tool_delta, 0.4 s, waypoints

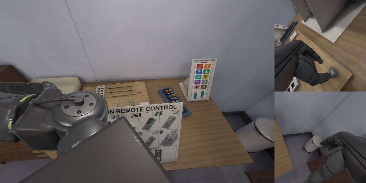R 459 219 69, 0 100 0, 80 0 60, 81, tips 13 -10 103, 18 89 104, 3 89 105, -11 90 102, -24 88 86. L -320 548 297, 0 100 0, -99 0 13, 14, tips 13 -21 104, 13 -58 106, 5 -36 62, -8 -34 55, -18 -33 49. Base. Head 53 49. Camera 599, 0 76 65, 100 0 0

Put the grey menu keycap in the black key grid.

R500500500500500500500 L504507526500500502499t500500500i500500500m500500500r500500500l500500500 B500500500
